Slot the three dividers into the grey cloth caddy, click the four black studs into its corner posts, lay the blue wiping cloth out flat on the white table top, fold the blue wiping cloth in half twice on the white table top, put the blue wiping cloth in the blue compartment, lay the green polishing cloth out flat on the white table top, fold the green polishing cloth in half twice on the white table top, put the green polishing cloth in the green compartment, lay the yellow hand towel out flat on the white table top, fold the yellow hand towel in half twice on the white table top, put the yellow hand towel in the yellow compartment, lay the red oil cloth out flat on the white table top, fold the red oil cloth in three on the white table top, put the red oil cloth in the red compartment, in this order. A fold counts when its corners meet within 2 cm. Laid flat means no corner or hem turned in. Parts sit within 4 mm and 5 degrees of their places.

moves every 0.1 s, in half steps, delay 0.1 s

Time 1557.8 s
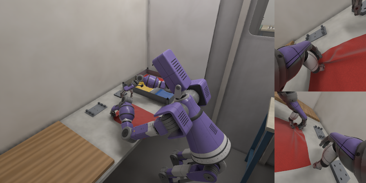C532 R469724586480598493407478469069t515505624i521589625m504589625r487589622e569695578 L451738535497600502593503463027t516471622i521429625m505428624r487429622e482713453

L498506500t499506502i500497501m499498501r500498500
L498506502t499510502i500494501m499494501r500492500
Lt499511502i500493501m500493501r500490500
Lt500511501i500494500m500494500
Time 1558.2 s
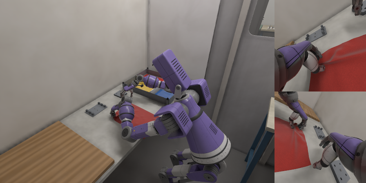C532 R469724586479598493407478469069t515505624i521589625m504589625r487589622e569695578 L450738535498600501593503463032t515475624i521427625m504428625r487429622e482712453

Lt500510500m500495500
Lt500509500i500499500
Lt500508500m500499500
Lt500500501i500503500m500504500r500503500
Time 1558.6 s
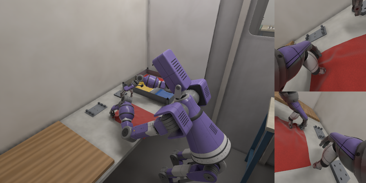C532 R469724586480598493407478469069t515505624i521589625m504589625r487589622e569695578 L450738535498600501593502463047t515484624i521422626m504421625r487422622e482712454

Lt501492500i500504499m500502500r500505500
Lt501484498i500508498m500503499
Lt502477496i500510498m500504499r500503500
Lt502481496i500509499m500505499r500503500
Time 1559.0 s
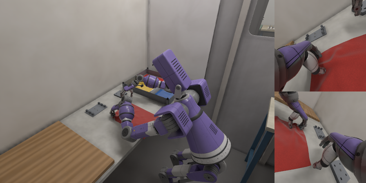C532 R469724586479598493407478469069t515505624i521589625m504589625r487589622e569695578 L451738535498600501593502463039t515479624i521426625m504424625r487426622e482712454

L498508498t501487497i500508499m500506500r500504500
Lt500496500i500504500r500505500
Lt499503502i500501501m500503501r500506500
Lt499505502
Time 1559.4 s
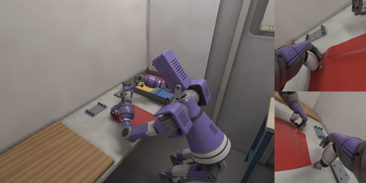C532 R469724586480598493407478469069t515505624i521589625m504589625r487589622e569695578 L450738535497600501593503463012t516461620i521436623m504430623r487430622e482712453

Lt500506502i500498501r500502500
L498508498t500508502i500496501r500498500
Lt500510502i500495501m500499501r500496500
Lt499510502i500494501
